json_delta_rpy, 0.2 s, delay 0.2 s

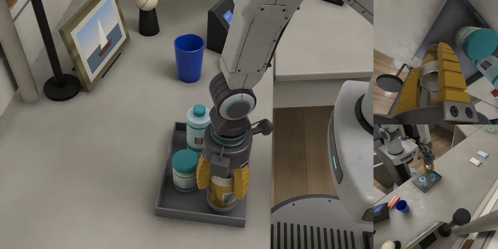R 379 121 823, 0 0 -100, 77 -64 0, 63. Camera 378 623 1541, 10 -67 -74, -99 -15 0

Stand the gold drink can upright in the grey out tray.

{"arm": {"position": {"x": 0.0, "y": 0.2, "z": -1.3}, "grip": 0.85}}
